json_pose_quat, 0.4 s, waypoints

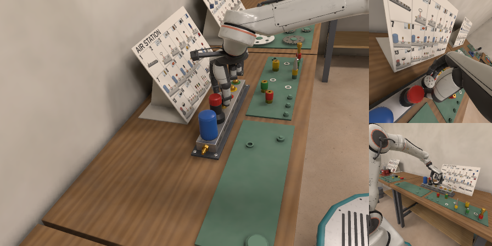R 664 -7 80, 0 0 -100, 50 -86 0, 45, tips 19 33 176, 34 99 178, 8 99 178, -14 60 80, -31 59 72. Base. Camera 396 801 598, 38 -72 -58, -92 -37 -13
{"arm": {"position": [0.664, -0.007, 0.080], "rotation": [0.001, -0.965, -0.261, -0.002], "gripper": 0.045, "thumb": [0.019, 0.033, 0.176], "index": [0.034, 0.099, 0.178], "middle": [0.008, 0.099, 0.178], "ring": [-0.014, 0.060, 0.080], "little": [-0.031, 0.059, 0.072]}, "base": [0.000, 0.000, 0.000]}

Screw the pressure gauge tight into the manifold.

{"arm": {"position": [0.664, -0.006, 0.079], "rotation": [0.001, -0.897, -0.442, 0.000], "gripper": 0.052, "thumb": [0.021, 0.030, 0.176], "index": [0.034, 0.103, 0.178], "middle": [0.008, 0.104, 0.178], "ring": [-0.014, 0.060, 0.079]}}
